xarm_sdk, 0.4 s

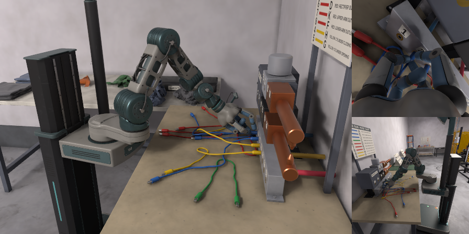R 604 252 41, 73 18 -66, 25 -97 0, 1, tips 0 -14 158, 28 0 158, 0 6 155, 23 0 98. Base. Camera 758 -962 601, -35 86 -38, 93 36 -2
arm.set_servo_cartesian([604.2, 252.0, 40.9, 179.8, -48.7, 14.4])
arm.set_gripper_position(4)
arm.move_thumb(0.0, -14.2, 157.7)
arm.move_index(28.2, 0.0, 157.9)
arm.move_middle(0.0, 5.5, 154.8)
arm.move_ring(23.4, 0.0, 98.3)
base.move(0.0, 0.0, 0.0)

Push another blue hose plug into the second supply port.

arm.set_servo_cartesian([613.8, 255.7, 38.5, 180.1, -49.4, 13.9])
arm.set_gripper_position(0)
arm.move_thumb(0.0, 2.1, 156.2)
arm.move_index(28.8, 0.0, 158.3)
arm.move_middle(0.0, -4.2, 147.7)
arm.move_ring(23.5, 0.0, 99.0)
base.move(0.2, 0.0, 0.1)
